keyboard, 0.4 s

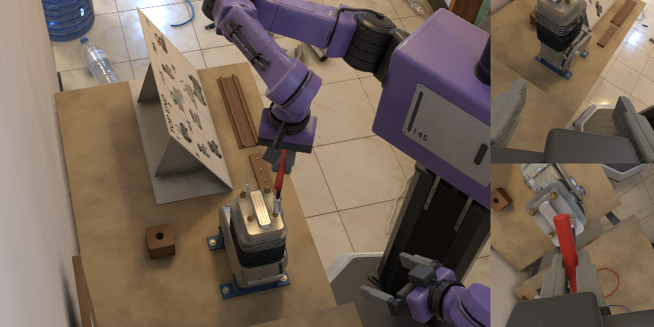R 120 1133 842, 0 100 0, 99 0 -17, 13. L 313 1227 664, -53 59 61, 75 0 66, 94. Base. Camera 1592, 4 80 60, 100 -5 0

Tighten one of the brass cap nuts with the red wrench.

R> s2 q44 x3
